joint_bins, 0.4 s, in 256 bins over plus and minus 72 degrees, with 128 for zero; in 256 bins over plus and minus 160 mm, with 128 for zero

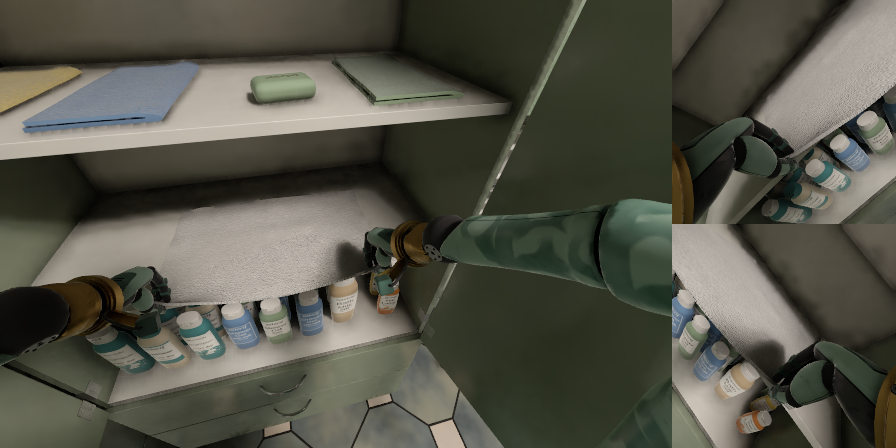R joints 169 12 6 121 -34 -10 20, 417 -158 951, 7 1 -100, 98 19 7, 4, tips 13 32 105, 18 48 106, 3 48 106. L joints 159 51 32 122 86 50 -116, 417 209 950, 8 0 -100, -100 0 -8, 9, tips 13 -35 105, 18 -54 106, 4 -60 105. Torso joints 584. Camera 137 -17 1332, 72 -17 -67, -23 -97 0

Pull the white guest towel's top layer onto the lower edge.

129 144 137 132 42 121 207 0 128 129 129 128 123 127 128 123 128 124 138 138 132 113 134 134 0 128 120 125 128 135 126 128 132 127 128
